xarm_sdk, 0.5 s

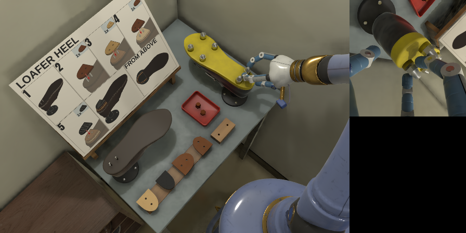R 416 -275 147, 74 17 -65, 61 22 76, 48, tips 0 -54 147, 17 11 147, -19 10 147. Base. Camera 206 227 1008, 30 -26 -92, -74 -68 -5
arm.set_servo_cartesian([416.2, -274.7, 146.9, 130.3, 3.2, 105.8])
arm.set_gripper_position(287)
arm.move_thumb(0.0, -53.9, 146.9)
arm.move_index(17.3, 11.4, 147.3)
arm.move_middle(-18.8, 10.1, 147.1)
base.move(0.0, 0.0, 0.0)

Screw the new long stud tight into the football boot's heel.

arm.set_servo_cartesian([414.7, -275.3, 151.4, 132.2, 2.4, 104.5])
arm.set_gripper_position(303)
arm.move_thumb(0.0, -53.8, 146.9)
arm.move_index(19.7, 11.3, 147.3)
arm.move_middle(-20.8, 12.0, 147.1)
